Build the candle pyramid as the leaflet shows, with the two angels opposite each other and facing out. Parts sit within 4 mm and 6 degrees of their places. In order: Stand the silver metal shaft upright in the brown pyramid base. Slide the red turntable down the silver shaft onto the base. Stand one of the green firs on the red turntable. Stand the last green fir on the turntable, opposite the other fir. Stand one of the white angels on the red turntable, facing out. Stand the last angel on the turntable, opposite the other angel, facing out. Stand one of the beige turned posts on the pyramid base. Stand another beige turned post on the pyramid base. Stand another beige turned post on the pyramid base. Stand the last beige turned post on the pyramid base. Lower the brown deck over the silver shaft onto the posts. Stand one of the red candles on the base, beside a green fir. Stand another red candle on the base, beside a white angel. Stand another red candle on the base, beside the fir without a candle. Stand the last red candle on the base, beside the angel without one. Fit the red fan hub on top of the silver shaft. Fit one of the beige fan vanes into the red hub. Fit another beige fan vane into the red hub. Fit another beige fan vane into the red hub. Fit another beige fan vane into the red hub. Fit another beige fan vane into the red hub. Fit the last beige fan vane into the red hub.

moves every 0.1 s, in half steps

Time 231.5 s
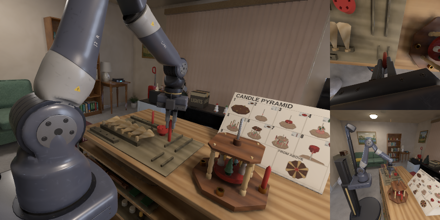C518 R509566400500600501596500473013e466452356

R510504394498506500500
R522502396500506500500
R537500400500506500500
R551500406498506500500
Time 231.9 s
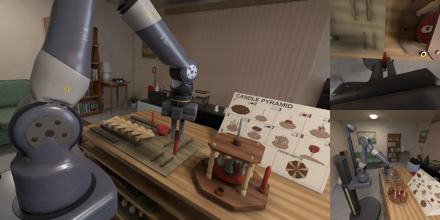C518 R515567378500600501595500468013e464449346

R564502416498504500500
R575502421498506500500
R582502428498506500500
R587502437498504500500
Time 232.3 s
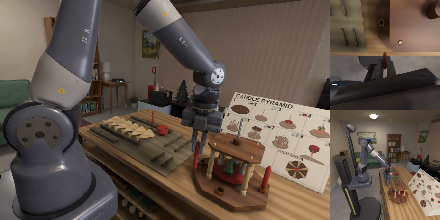C518 R531567361500600501594500465013e472451341

R584506443498504500500
R575512449
R557516463500502498500
R539520477
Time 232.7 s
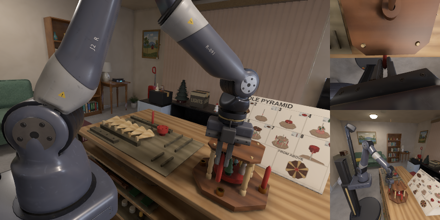C518 R546570352500600501593500463013e483455339

R521520491
R510520497
R502516500
R500512500
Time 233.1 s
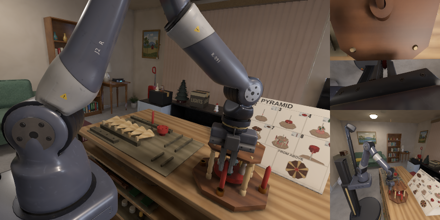C518 R548574351500600500593500463013e487458339

R498506500
hold
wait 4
R500500500
R500500502
